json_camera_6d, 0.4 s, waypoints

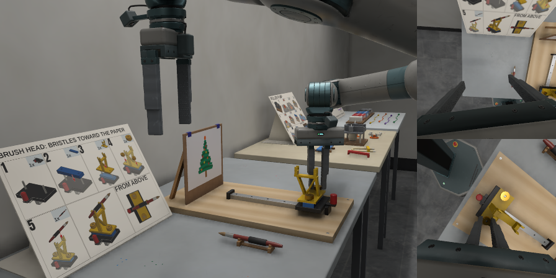R 315 131 1101, 3 98 18, -100 2 6, 23. L -69 -31 714, 3 98 18, 31 -18 94, 128. Base. Camera 1214, -3 -98 -18
{"right": {"position": [0.315, 0.131, 1.101], "rotation": [-0.052, 0.177, -0.983, -0.998, 0.016, 0.056], "gripper": 0.023}, "left": {"position": [-0.069, -0.031, 0.714], "rotation": [-0.951, -0.028, 0.307, 0.307, -0.175, 0.936], "gripper": 0.128}, "base": [0.000, 0.000, 0.000]}

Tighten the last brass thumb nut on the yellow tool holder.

{"right": {"position": [0.315, 0.132, 1.102], "rotation": [0.426, 0.122, -0.896, -0.905, 0.062, -0.422], "gripper": 0.038}, "left": {"position": [-0.070, -0.031, 0.714], "rotation": [-0.951, -0.028, 0.307, 0.307, -0.175, 0.936], "gripper": 0.128}, "base": [0.000, 0.000, 0.001]}
